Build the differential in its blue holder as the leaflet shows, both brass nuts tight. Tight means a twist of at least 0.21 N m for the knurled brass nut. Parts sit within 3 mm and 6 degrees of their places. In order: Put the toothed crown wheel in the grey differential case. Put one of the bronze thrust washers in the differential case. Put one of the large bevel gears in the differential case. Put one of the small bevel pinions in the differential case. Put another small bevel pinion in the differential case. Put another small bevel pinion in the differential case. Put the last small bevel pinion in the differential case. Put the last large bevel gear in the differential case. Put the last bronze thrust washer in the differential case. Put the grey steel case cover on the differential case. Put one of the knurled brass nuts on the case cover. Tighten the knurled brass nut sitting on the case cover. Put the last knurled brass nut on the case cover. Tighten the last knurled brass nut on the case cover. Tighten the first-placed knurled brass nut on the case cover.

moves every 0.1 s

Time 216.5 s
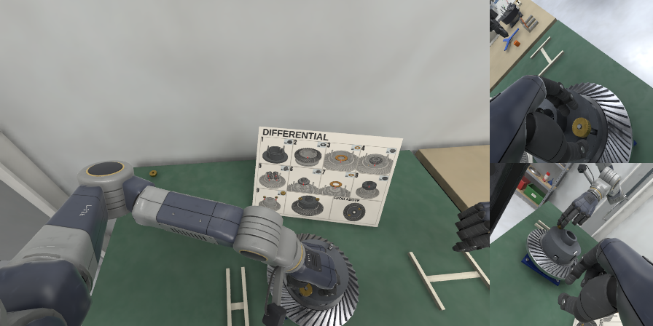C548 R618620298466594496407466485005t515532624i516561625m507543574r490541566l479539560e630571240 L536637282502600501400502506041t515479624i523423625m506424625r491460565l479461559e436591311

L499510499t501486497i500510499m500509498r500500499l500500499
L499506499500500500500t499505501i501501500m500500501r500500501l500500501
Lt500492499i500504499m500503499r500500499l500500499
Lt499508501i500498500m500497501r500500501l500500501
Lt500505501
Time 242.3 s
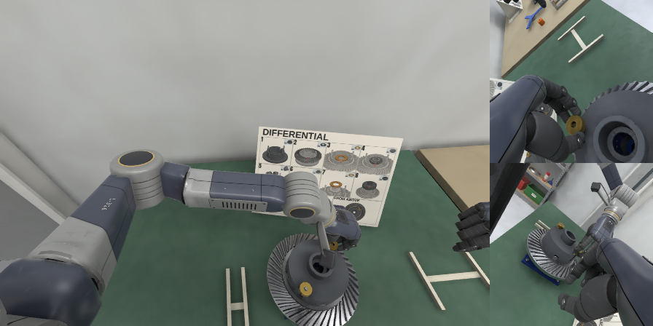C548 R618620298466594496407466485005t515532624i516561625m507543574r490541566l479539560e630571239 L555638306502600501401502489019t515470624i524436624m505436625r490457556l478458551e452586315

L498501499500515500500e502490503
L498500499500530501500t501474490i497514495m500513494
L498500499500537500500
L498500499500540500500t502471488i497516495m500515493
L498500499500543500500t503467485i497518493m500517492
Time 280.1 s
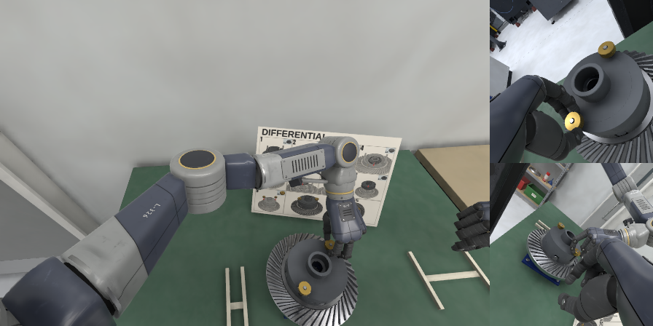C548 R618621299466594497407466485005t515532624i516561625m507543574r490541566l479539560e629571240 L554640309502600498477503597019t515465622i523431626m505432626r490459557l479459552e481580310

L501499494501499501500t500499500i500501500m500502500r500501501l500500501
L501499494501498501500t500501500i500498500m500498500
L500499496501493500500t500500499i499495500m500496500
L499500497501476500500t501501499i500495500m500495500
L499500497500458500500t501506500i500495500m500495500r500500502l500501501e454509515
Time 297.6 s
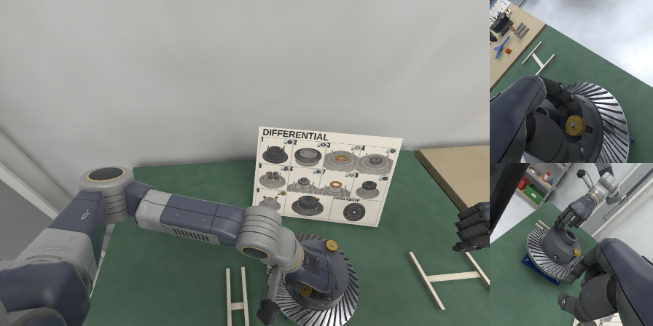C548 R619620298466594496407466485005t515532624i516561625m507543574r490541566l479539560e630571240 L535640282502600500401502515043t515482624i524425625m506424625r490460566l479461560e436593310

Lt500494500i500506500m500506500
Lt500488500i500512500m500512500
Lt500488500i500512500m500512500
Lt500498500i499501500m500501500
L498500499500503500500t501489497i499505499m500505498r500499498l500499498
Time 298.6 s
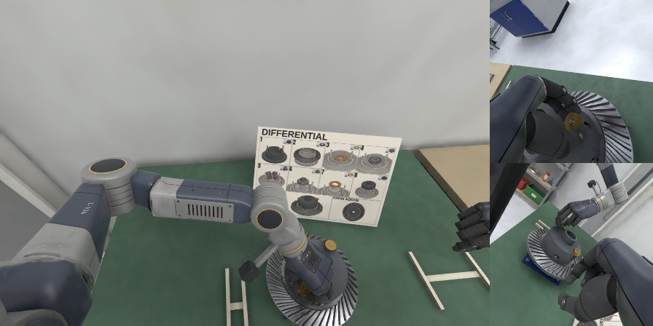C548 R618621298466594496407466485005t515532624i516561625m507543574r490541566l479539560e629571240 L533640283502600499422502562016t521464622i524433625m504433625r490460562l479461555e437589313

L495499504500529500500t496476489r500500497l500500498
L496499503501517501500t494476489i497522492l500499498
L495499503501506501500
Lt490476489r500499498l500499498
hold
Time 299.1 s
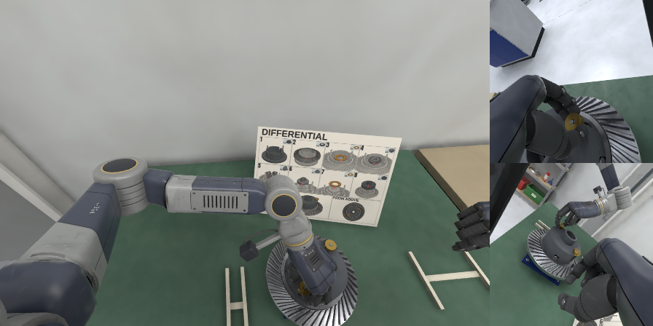C548 R618621299466594497407466485005t515532624i516561625m507543574r490541566l479539560e629571240 L534640283502600499436503577016t524464622i523433625m505433625r490460559l478460553e442590314

Rt500493500i499507500 L495499502t496485494i499515496m500513495
Rt500485500i499515500 L497499499501498501500t498496499i500504499m500503499r500501501l500500501
Rt500478500i499523500 L499499497500495501500t500501500i500499500m500499500e502495502
Rt500474500i500526500 L500498496500492501500t500502500i499497500m501497500
Rt500476500i500523500 L501494496500490500500t500503500i499496500m500496500
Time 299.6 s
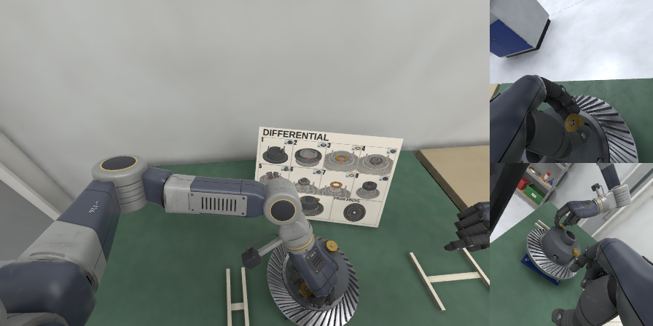C548 R618620298466594496407466485044t515507625i515588626m507544575r490541566l479539560e630571239 L535640282501600499429502570021t524467623i523431626m505431625r490461559l478459553e443588313

Ri500515500 L501483497500491500500t499507500i500495500m500495500r500500501l500500501
L498472498501492500500t494519501i500488500m500487500r500500502l501501503
L491465499501489500500t493526501i500481500m501481500l501501504
L480465500500485500500t493529501i500476500m501476500r500499504l501501504e475481502
L464472501500482500500t496521501l500501503e457482496
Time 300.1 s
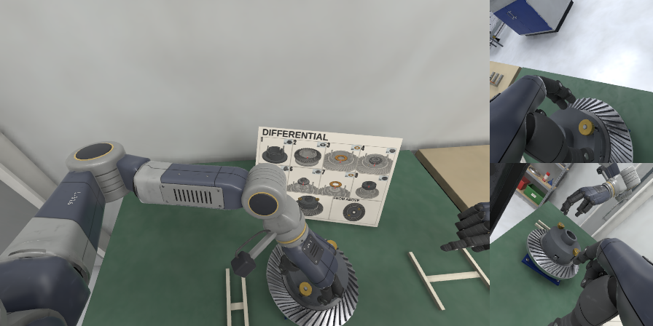C548 R618621298466594496407466485061t515495624i515599625m507544575r490541566l479539560e630571239 L529624282502600500415501552075t517497625i523406626m506407626r490460563l479461557e436581315

L452478501500481500500r500499503l500500502e444486488
L448480499499481500500t499505500r500500502e441489480
L449481499499481500500r500500502l500500501
L451483498500481501500
L454485497500483501500
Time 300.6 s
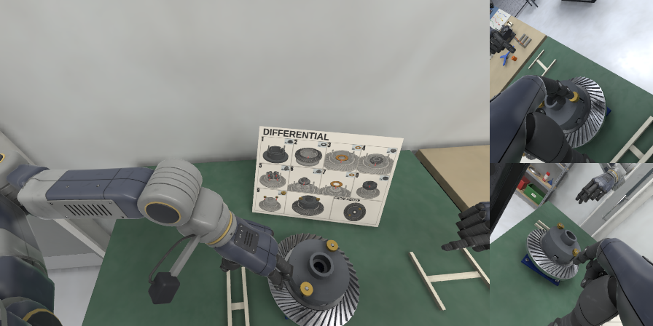C548 R619620298466594497407466485061t515495624i515599625m507544575r490541566l479539560e631571239 L503613281502600501402502518088t516505625i524401626m506402625r490460566l478461559e405575302

L462488498500487501500e456494462
L472491499500490500500
L485496499
hold
hold
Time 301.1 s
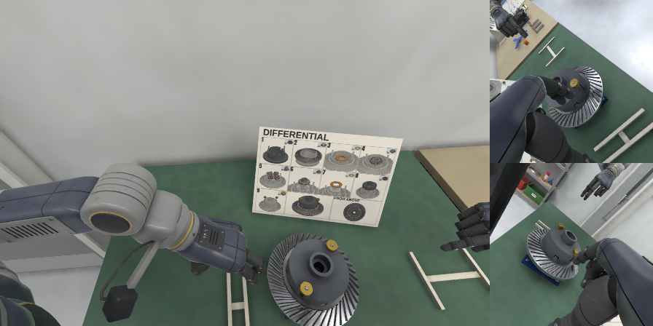C548 R619621298466594496407466485061t515495624i515599625m507544575r490541566l479539560e631572240 L493611281502600501400502507088t516505625i524401626m506402625r490460566l478461559e391575288

hold
hold
hold
hold
hold
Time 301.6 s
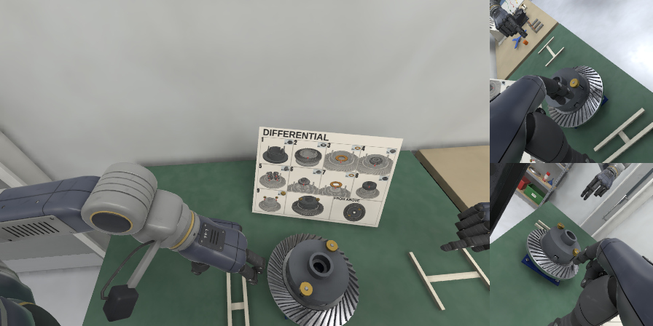C548 R619621298466594497407466485061t515495624i515599625m507544575r490541566l479539560e630572240 L493611281502600501400502507088t516505625i524401626m506402625r490460566l478461559e392574288

hold
hold
hold
hold
hold
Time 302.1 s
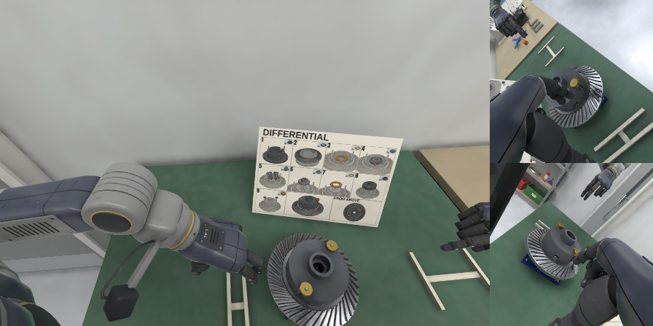C548 R619621298466594496407466485061t515495624i515599625m507544575r490541566l479539560e630572240 L493611281502600501400502507088t516505625i524401626m506402625r490460566l478461559e392574288

hold
hold
hold
hold
hold
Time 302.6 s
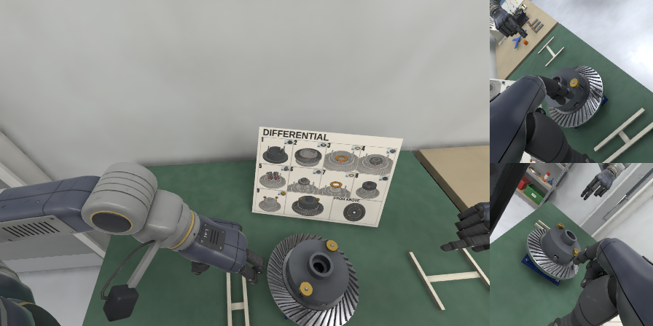C548 R619621298466594496407466485061t515495624i515599625m507544575r490541566l479539560e630572240 L493611281502600501400502507088t516505625i524401626m506402625r490460566l478461559e392574288

done
